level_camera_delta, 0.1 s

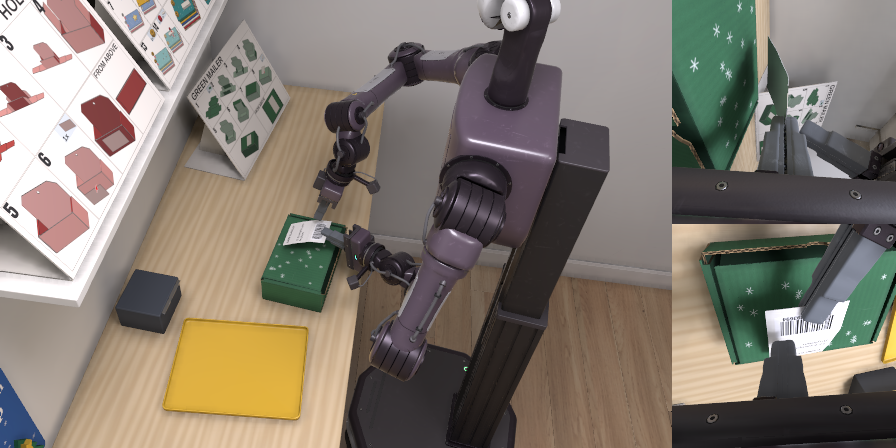R 17 1186 1139, -32 94 -10, -18 -16 -97, 0. L 37 1213 1098, -78 14 61, -15 -99 4, 0. Base. Camera 1349, 4 73 68, 100 -5 0

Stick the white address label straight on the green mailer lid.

R500500500 L487511500499500494501 B500500500
